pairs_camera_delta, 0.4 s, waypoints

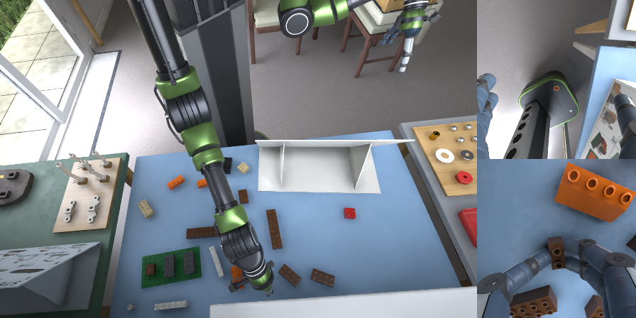R 65 356 766, 11 50 86, -53 -70 48, 9, tips 0 -13 144, 12 13 146, -12 14 146. L 522 -351 858, 10 50 86, 4 86 -51, 126, tips 0 75 145, 12 -74 147, -12 -74 147. Base. Camera 863, -10 -50 -86

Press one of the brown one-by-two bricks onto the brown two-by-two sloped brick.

R: position x=-4 y=-10 z=-13 rotation rx=-0.3 ry=-0.5 rz=-0.1 grip=-9 thumb thumb_x=+0 thumb_y=+24 thumb_z=-13 index index_x=+0 index_y=-20 index_z=-10 middle middle_x=+0 middle_y=-20 middle_z=-9 | L: position x=+0 y=+0 z=+0 | base forward=+0 left=+0 turn_left=+0.0
